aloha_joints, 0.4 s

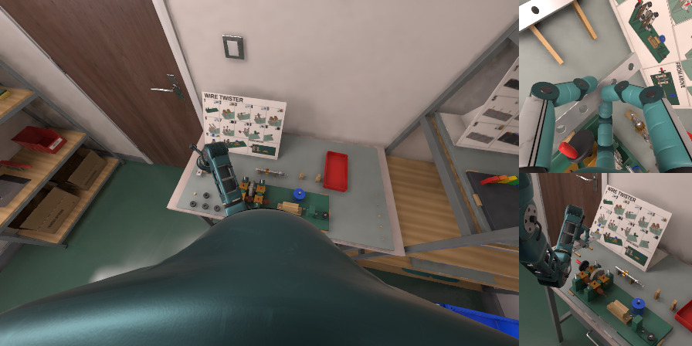R joints -26 19 98 22 -90 89, 536 221 136, 54 -7 -84, 31 -91 27, 12, tips 0 -20 152, 2 1 144, -17 10 152. Torso joints 739. Base. Camera 97 5 817, 50 3 -87, 7 -100 0
[-0.457, 0.334, 1.708, 0.391, -1.563, 1.552, 0.08, 0.000, -0.020, 0.152, 0.002, 0.001, 0.144, -0.017, 0.010, 0.152, 0.739, 0.000, 0.000, 0.000]

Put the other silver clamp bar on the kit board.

[-0.497, 0.425, 1.462, 0.380, -1.403, 1.525, 0.00, 0.000, -0.007, 0.146, 0.004, 0.001, 0.144, -0.001, 0.000, 0.143, 0.739, 0.000, 0.000, 0.000]
